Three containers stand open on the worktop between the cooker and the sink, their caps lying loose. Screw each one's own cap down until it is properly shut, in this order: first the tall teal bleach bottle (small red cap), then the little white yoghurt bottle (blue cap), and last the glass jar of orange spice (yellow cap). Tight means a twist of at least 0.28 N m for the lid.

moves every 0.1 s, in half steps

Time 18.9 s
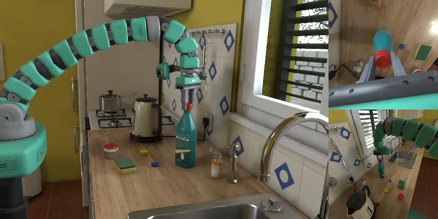C512 R526561537500600500434500425034e467485530

hold
hold
R498498499500508500500
R498504499500536500500
R497510501500564500500
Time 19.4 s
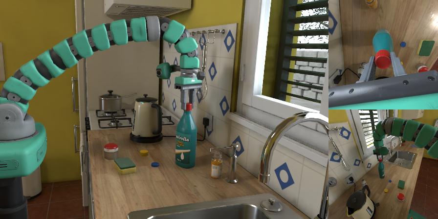C512 R526561537500600500421500439034e467485530

R499514502500578500500
R500514500499580502500
R500514500500578500500
R497514501500580500500
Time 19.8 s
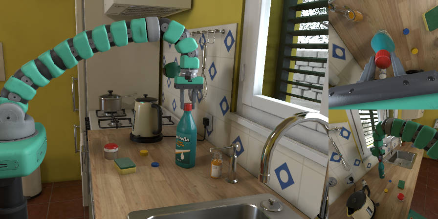C512 R526561537500600500400500494034e467486531

R497514501500580500500
R499514502500580500500
R499514502500580500500
R500516500500580500500
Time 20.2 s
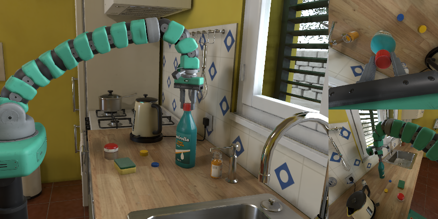C512 R526561537500600500414500552034e467487532

R497516501500578500500
R499514502500580500500
R500514500500572500500
R500514500500544500500
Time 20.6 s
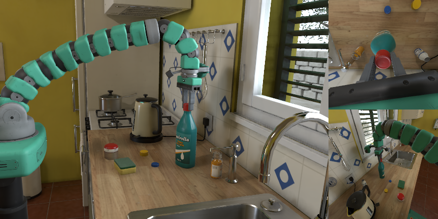C512 R526561537500600500453500588034e467489534

hold
hold
R497512501
R497504501
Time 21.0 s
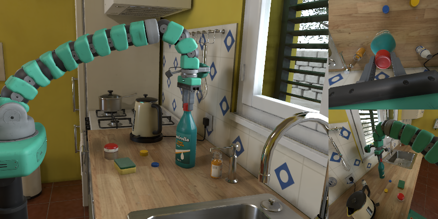C512 R526561537500600500456500590034e466489534

R497496501
R497484501
R497470501
R491456499
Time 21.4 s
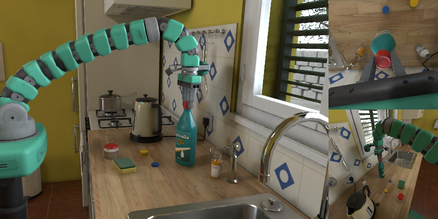C512 R526558537500600500456500590034e466488534

R482450495500498500500e486462488
R462442489500492500500e468440476
R444444483499486502500e454430468
R428448482499482502500
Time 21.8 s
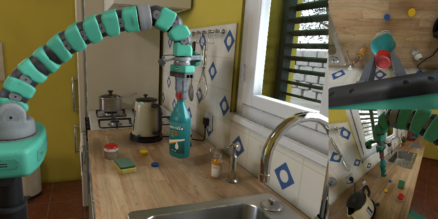C512 R517549535501600499449501586034e459476529

R421460478501480503500
R415468479501478503500
R412472476501476503500
R412476474502474504500
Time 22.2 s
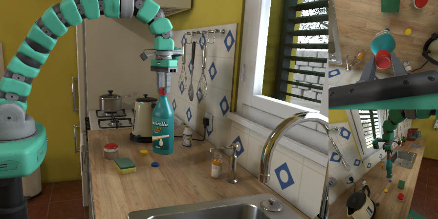C512 R499544530501600499434502575034e443462519

R412480476502472504500
R412484476501474503500
R409488477501474503500
R410494475501476503500
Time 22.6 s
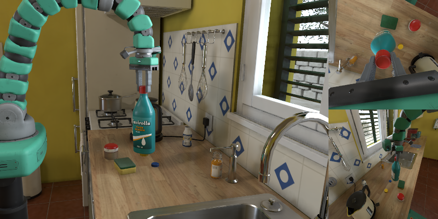C512 R480543525502600500420501560034e426455509

R410504475499478504500
R423514479499484504500
R444528483501490503500
R465528491501494503500
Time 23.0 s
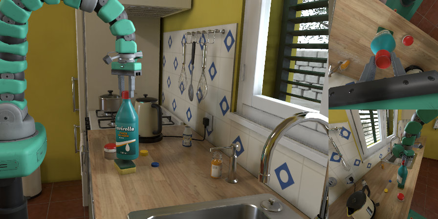C512 R465549521501600500414501551034e415453502

R483520496
R497516498
R498518499
R498518499
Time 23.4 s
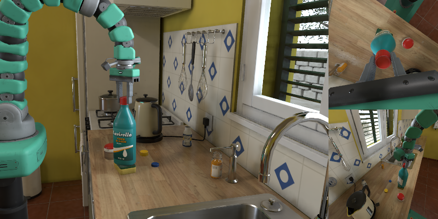C512 R464554521500600500414500550034e416456502

R498514499
R498518499
R499522502
R499520502
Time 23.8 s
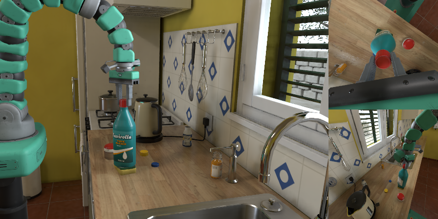C512 R464556521500600500414501550034e416456502

hold
hold
R500514500502508501500
R500514500502544501500
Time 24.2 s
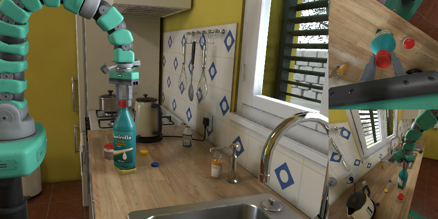C512 R464556521501600500417501556034e416457502

R500514500502582501500e509500523
R500514500500600500500e509500530
R499514497500604500500e507498536
R498514499500606500500e506500541
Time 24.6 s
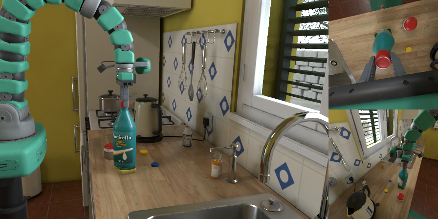C512 R464556521500600500477500597034e416455508

R498516499500606500500e505502542
R498516499500604500500e504504544
R498516499500604500500
R498516499500604500500
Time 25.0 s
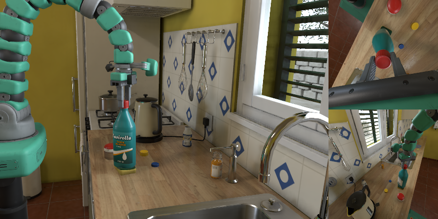C512 R464557521500600500552500585034e415454517

R498516499500606500500
R498516499499606502500
R499516497499604502500
R500516500499604502500
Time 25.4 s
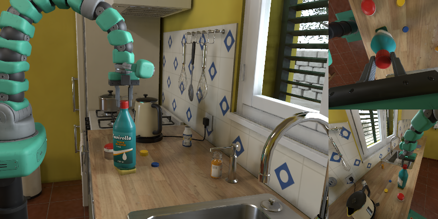C512 R464557521501600500597499524034e415455526

R498516499499604502500
R498516499499606502500
R498514499499600502500
R501516498499564502500
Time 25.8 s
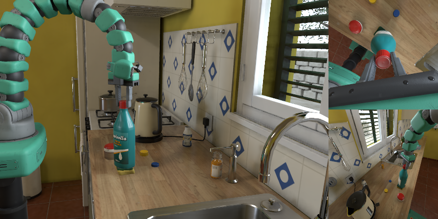C512 R464557521501600500589500454034e414458534

R501516498
hold
hold
R500510500499476502500
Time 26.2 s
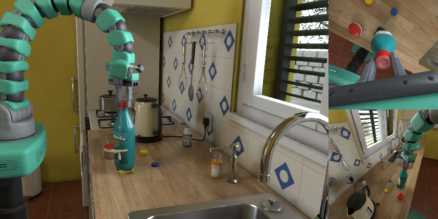C512 R464557521500600500588500453034e414459535

R500502500499452502500
R500488500499450502500
R500476500499460502500
R498472499500478500500
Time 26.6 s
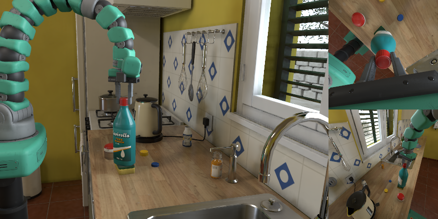C512 R464554521500600500599500484034e413456532

R498468499
R503460502
R514456505
R541458511500502500500
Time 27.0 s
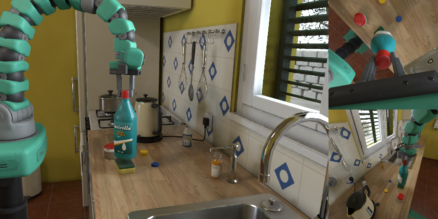C512 R466546521500600500599500485034e412453531

R566462516500506500500
R583478520501508498500
R585490521501510496500
R586496522501510496500
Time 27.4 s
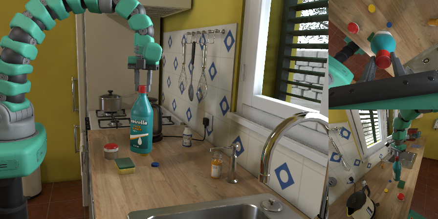C512 R484542526498600499598501479034e425456531

R588502524502510497500
R586508522502512497500
R587510521503512495500
R585512521503512495500
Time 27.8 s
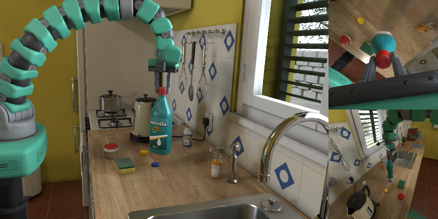C512 R502545531498600499596501472034e442464528

R582516522502512497500
R584522523502510497500
R580528521503508495500e572556486
R566534516503508495500
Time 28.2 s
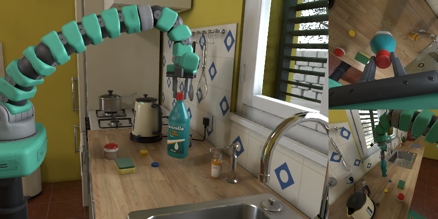C512 R520551535499600500594501465034e460477523

R550540515501506498500
R529538507
R515530503
R502520501499502497500
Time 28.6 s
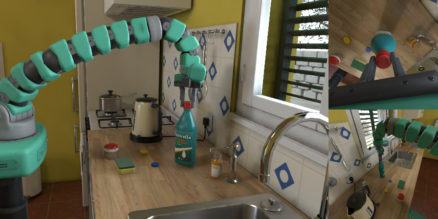C512 R526560537499600500593501463034e468487523

R497508498
R498502499
R498500499
R498498499
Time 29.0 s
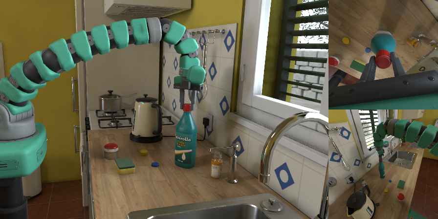C512 R526562536500600500593500463034e467488524

R499502502500500500540
R500502500500500500540
R500502500500500500540
R498500499501500498524
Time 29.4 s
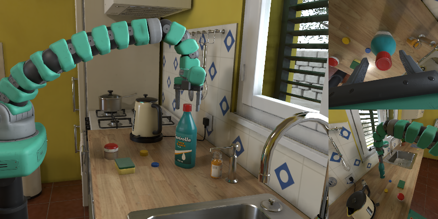C512 R526562537500600500593500463074e468488524

hold
R497496501500500500500
R497498501
hold
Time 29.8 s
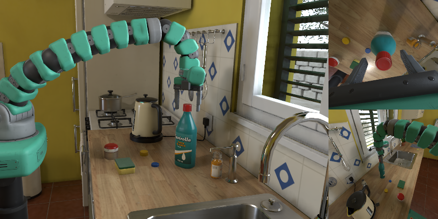C512 R526562537500600500593500463079e467488524

hold
hold
R500494500500468500500
R498490499500436500500
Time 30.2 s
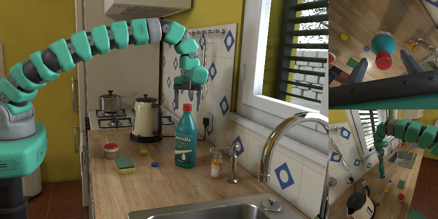C512 R526562536500600500598500478079e467488524

R500488500500426500500e502512487
R499488502498426499500e497502498
R498494499500426493500e482482505
R499494502500426486500
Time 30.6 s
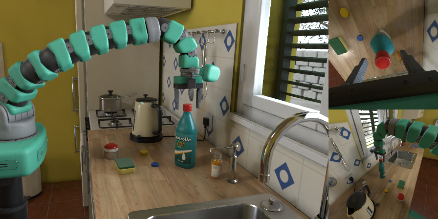C512 R526561537504600500594496535079e466488523

R501494498499430477500
R502498501496432471500
R502498501493436464500
R505496496490440462500
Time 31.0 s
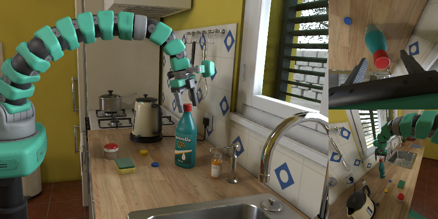C512 R527561537525597504562480576079e454480528

R503498499485440461500
R503500499481438460500
R500502500474438460500
R501504503468438466500
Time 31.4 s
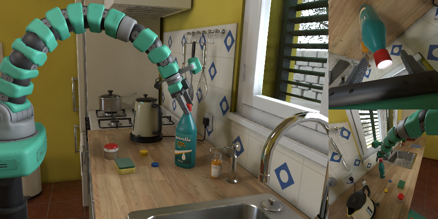C512 R529562536550586508515482597079e443475534

R499504504466442472500
R499502504472456484500
R498502503481474492460
R501500503489488498460
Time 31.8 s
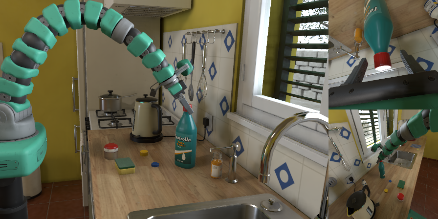C512 R528563537557582508486500599064e441474532

R500498500497498501460
R500498500500500500460
R499498502501500498461
hold
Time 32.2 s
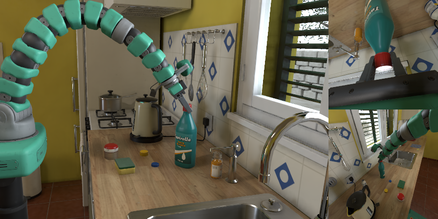C512 R528563537557582508485500599034e441474532

R500494500
R498484499
R500470500500500500500
R502454504
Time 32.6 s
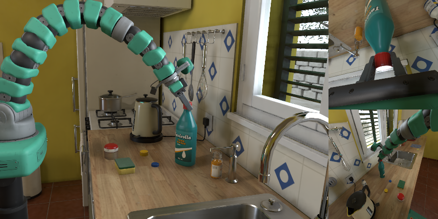C512 R529560537556582508485500599034e441473532

R514444512
R538446526501498498500
R560456541501494498500
R573472550502492497500
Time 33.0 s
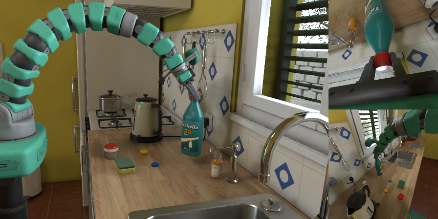C512 R538551544555583508483501599034e444473535

R574484551503492495500
R573500552503492495500
R572510551503494495500
R558526542505494496500
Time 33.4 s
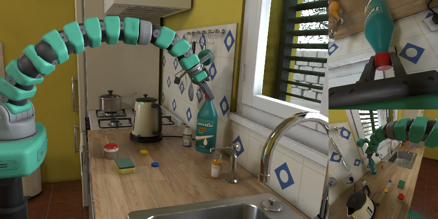C512 R554553555555583511479501598034e458484534

R544534532
R522534517502496497500
R509528508
R499516502
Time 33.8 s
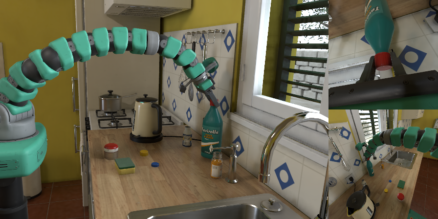C512 R559562559556582513477500597034e465494533

R498508499
R497504501
R496500499
R496498499
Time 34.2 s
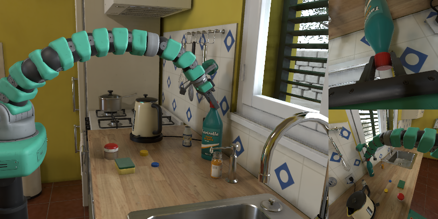C512 R559563559556582514477500597034e465495534

R498502499500500500540
R498502499500500500540
R497502501500500500540
R497500501500500500533
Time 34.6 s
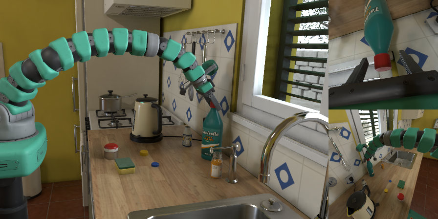C512 R559564559556582514477500597074e465495534

R498498499
hold
R498498499
hold
hold
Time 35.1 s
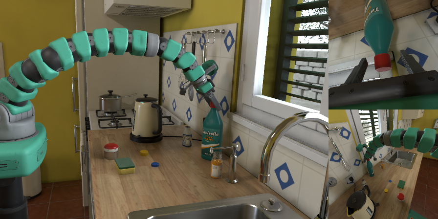C512 R559564559556582514477500597079e465495534

hold
R488478497
R476458493
R468450493
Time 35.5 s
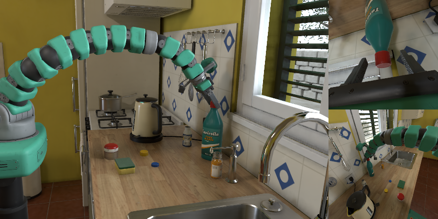C512 R557560558556582514477500597079e462491534

R466458496
R451472515
R433488534
R432516550498496503500
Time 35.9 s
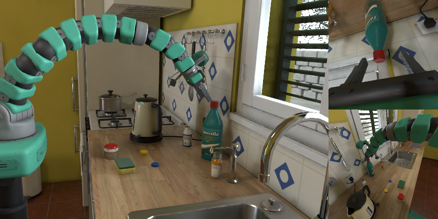C512 R546554561557581514476499597079e452482540

R442544557497488505500
R448564562495468507500
R451570566495450507500
R453576562498438506500
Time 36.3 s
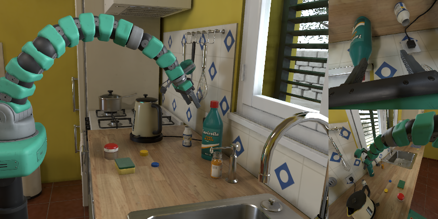C512 R535567574549583524455501589079e449484547

R459578564501434503500
R469578559503440499500
R480572551505452496500
R491562538504468498500
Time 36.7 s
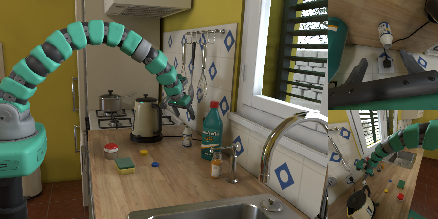C512 R528584587535583544422500562079e459493544

R501544527503484499500
R502522516
R501504503501500498500
hold
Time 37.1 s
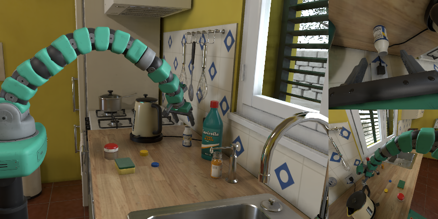C512 R529591591532582547417500556079e463498544

R498496499
R499502502
R504518505
R508538510
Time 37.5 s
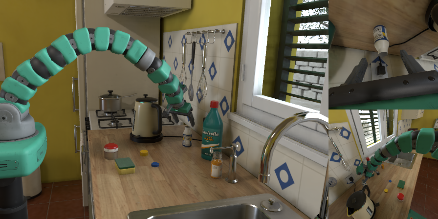C512 R529593591532582547418500557079e463500545

R511548512
R511546515
R512546518
R514542522
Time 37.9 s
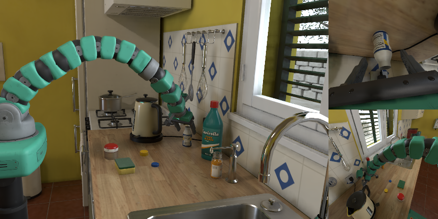C512 R532604595532582547418500557079e468510547

R510528517
R505518511501500498460
R502506504501500498460
R499498502500500500460
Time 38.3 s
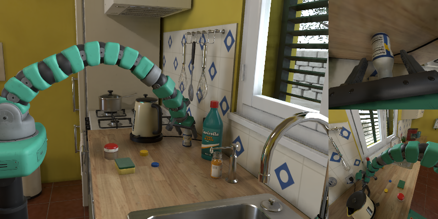C512 R534609597532582547417500556071e470515549

R499496502500500500460
R500496500500500500460
R498496499500500500490
R498494499500500500490
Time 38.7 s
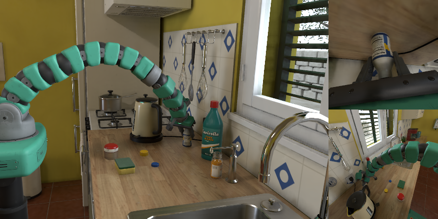C512 R534609597532582547417500556044e470515549

R498484499500500500490
R498474499
R493462493
R486458485500502500500
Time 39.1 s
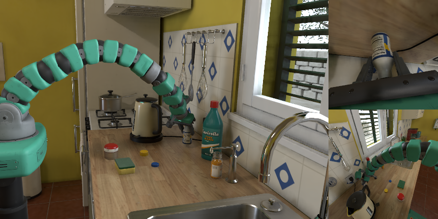C512 R533605597532582547418500557044e468511549

R469456467498510503500
R452458450494520508500
R445462438494528513500
R444474433491534513500
